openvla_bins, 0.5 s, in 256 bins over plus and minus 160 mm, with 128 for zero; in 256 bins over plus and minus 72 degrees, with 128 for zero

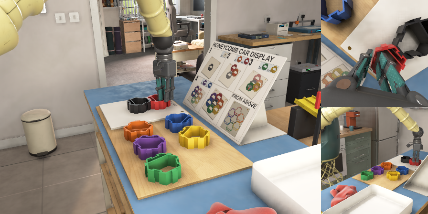R 21 -46 1146, 4 93 36, -77 -20 60, 21. Base. Camera 451, -4 -93 -37

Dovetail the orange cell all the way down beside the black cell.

103 128 53 129 153 138 75 128 128 128
